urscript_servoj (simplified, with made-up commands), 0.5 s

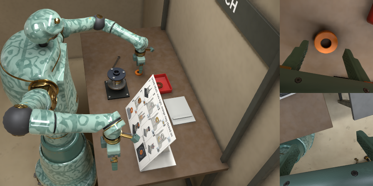R joints 12 129 -17 115 147 -82 33, 330 -465 319, 1 0 -100, 0 -100 0, 110. L joints 76 43 -89 71 107 -89 60, 540 319 51, 0 -1 -100, 9 -100 1, 67. Torso joints 391. Base. Camera 322 -1011 1290, 12 66 -74, 99 -12 5
right: servoj([0.2074, 2.2549, -0.2885, 2.0060, 2.5743, -1.4265, 0.5831])
right: rq_move(0)
left: servoj([1.3197, 0.7420, -1.5478, 1.2371, 1.8634, -1.5473, 1.0543])
left: rq_move(101)
set_torso([0.391])
set_base([0.000, 0.000, 0.0000])

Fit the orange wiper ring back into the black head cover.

left: servoj([1.2503, 0.7009, -1.5422, 1.1572, 1.8057, -1.4663, 0.9918])
set_base([0.000, 0.000, 0.0001])
